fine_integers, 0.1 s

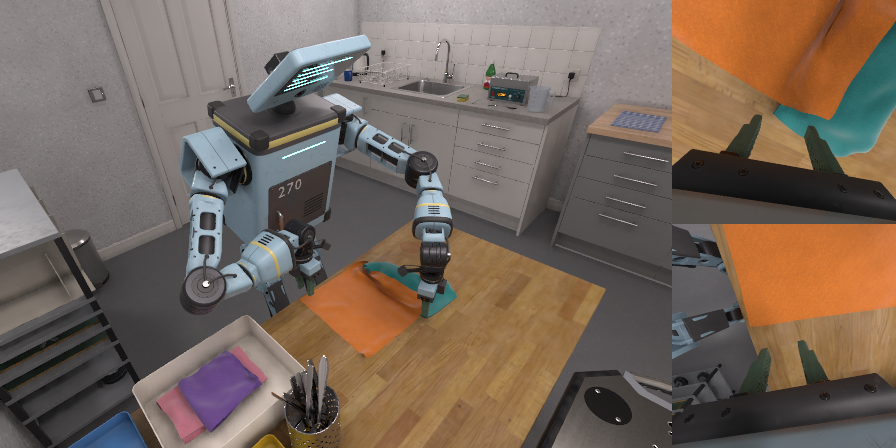R 232 -138 859, 1 -1 -100, 100 0 1, 39. L 529 108 803, -2 6 -100, -30 95 6, 60. Base. Camera 930 -661 1651, -61 58 -54, 71 70 -4
23238,-13796,85935,22123,22159,-31,3862,52941,10769,80306,4684,-30993,-1011,6033,0,0,0

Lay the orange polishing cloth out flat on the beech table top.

23237,-13795,85939,22122,22159,-30,3863,53007,10645,79106,3737,-31141,-1014,6033,5,12,1
